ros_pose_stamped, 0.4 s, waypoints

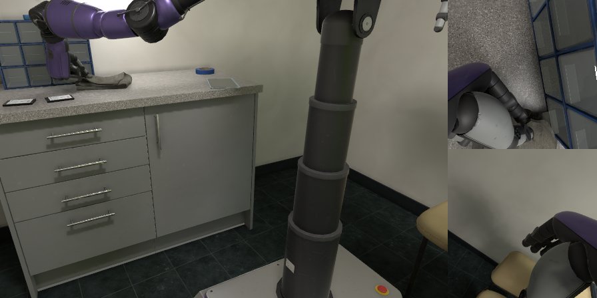R 660 76 1198, 0 0 -100, 100 0 0, 168, tips 26 -19 216, 37 182 218, 7 183 219, -22 184 213, -49 181 180. L -553 1053 967, 69 53 -49, 56 3 83, 0, tips 24 -71 217, 30 -95 221, 12 -79 110, -18 -75 98, -39 -73 89. Camera -663 -636 1231, 43 82 -39, 89 -46 0
right_pose: {position: {x: 0.6605, y: 0.0757, z: 1.1982}, orientation: {x: -0.707, y: -0.707, z: 0.000, w: 0.001}}
right_gripper: {position: 0.1680}
right_thumb: {thumb_x: 0.0262, thumb_y: -0.0185, thumb_z: 0.2162}
right_index: {index_x: 0.0368, index_y: 0.1824, index_z: 0.2183}
right_middle: {middle_x: 0.0070, middle_y: 0.1831, middle_z: 0.2193}
right_ring: {ring_x: -0.0219, ring_y: 0.1838, ring_z: 0.2128}
right_little: {little_x: -0.0491, little_y: 0.1808, little_z: 0.1800}
left_pose: {position: {x: -0.5525, y: 1.0532, z: 0.9674}, orientation: {x: 0.504, y: 0.701, z: 0.483, w: 0.147}}
left_gripper: {position: 0.0000}
left_thumb: {thumb_x: 0.0244, thumb_y: -0.0711, thumb_z: 0.2171}
left_index: {index_x: 0.0296, index_y: -0.0952, index_z: 0.2213}
left_middle: {middle_x: 0.0115, middle_y: -0.0787, middle_z: 0.1095}
left_ring: {ring_x: -0.0179, ring_y: -0.0751, ring_z: 0.0980}
left_little: {little_x: -0.0388, little_y: -0.0732, little_z: 0.0890}

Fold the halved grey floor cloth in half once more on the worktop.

right_pose: {position: {x: 0.6604, y: 0.0756, z: 1.1982}, orientation: {x: -0.707, y: -0.707, z: 0.000, w: 0.000}}
right_thumb: {thumb_x: 0.0261, thumb_y: -0.0185, thumb_z: 0.2162}
right_middle: {middle_x: 0.0069, middle_y: 0.1831, middle_z: 0.2193}
right_little: {little_x: -0.0491, little_y: 0.1807, little_z: 0.1800}
left_pose: {position: {x: -0.5538, y: 1.0602, z: 0.9586}, orientation: {x: 0.499, y: 0.705, z: 0.481, w: 0.148}}
left_gripper: {position: 0.0014}
left_thumb: {thumb_x: 0.0303, thumb_y: -0.1048, thumb_z: 0.2033}
left_index: {index_x: 0.0355, index_y: -0.0539, index_z: 0.2036}
left_middle: {middle_x: 0.0115, middle_y: -0.0780, middle_z: 0.1101}
left_ring: {ring_x: -0.0174, ring_y: -0.0750, ring_z: 0.0977}
left_little: {little_x: -0.0377, little_y: -0.0731, little_z: 0.0891}
